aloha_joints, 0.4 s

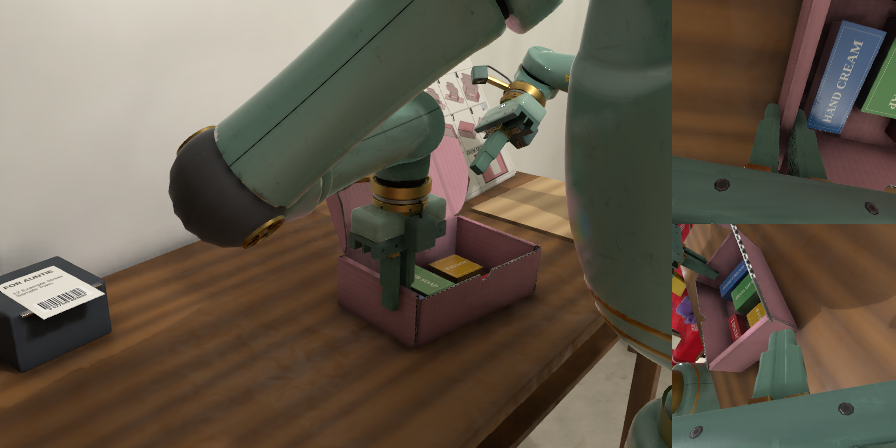R joints 49 18 -39 54 126 -106 -25, 503 -87 125, -25 78 -58, 89 -6 -46, 0. L joints 32 45 -64 121 79 -110 110, 311 192 56, 0 0 -100, 17 -98 0, 9. Torso joints 390. Base. Camera -317 619 463, 81 -44 -38, -48 -88 0
[0.552, 0.788, -1.108, 2.106, 1.377, -1.922, 1.927, 0.08, 0.854, 0.312, -0.681, 0.951, 2.195, -1.846, -0.438, 0.00, 0.390, 0.000, 0.000, 0.000]

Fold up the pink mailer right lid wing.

[0.546, 0.785, -1.109, 2.095, 1.362, -1.909, 1.915, 0.00, 0.913, 0.195, -0.663, 0.757, 2.193, -1.819, -0.504, 0.00, 0.389, 0.000, 0.000, 0.000]
